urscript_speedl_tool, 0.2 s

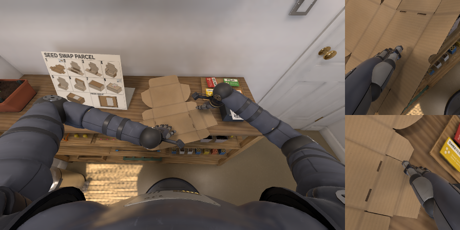R 181 568 354, -1 90 -43, 2 43 90, 28, tips 55 104 74, 26 140 101, 4 154 101, -17 144 98, -40 123 85. L -44 592 224, -5 98 -20, -23 -20 -95, 29, tips 55 -104 74, 27 -143 97, 4 -154 101, -18 -145 98, -40 -123 85. Base. Head 0 56. Camera 1425, 0 83 56, 100 0 0

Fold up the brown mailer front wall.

speedl(in_tool([-0.018, -0.027, 0.015, 0.00, 0.00, 0.00]), a=5) # right
rq_move(183) # right
set_thumb([0.000, 0.000, 0.000]) # right
set_index([0.000, 0.000, 0.000]) # right
set_middle([0.000, 0.000, 0.000]) # right
set_ring([0.000, 0.000, 0.000]) # right
set_little([0.000, 0.000, 0.000]) # right
speedl(in_tool([0.000, 0.000, 0.000, 0.00, 0.00, 0.00]), a=5) # left
rq_move(178) # left
set_thumb([0.000, 0.000, 0.000]) # left
set_index([0.000, 0.000, 0.000]) # left
set_middle([0.000, 0.000, 0.000]) # left
set_ring([0.000, 0.000, 0.000]) # left
set_little([0.000, 0.000, 0.000]) # left
set_base([0.000, 0.000, 0.00])
set_head([0.00, 0.00])
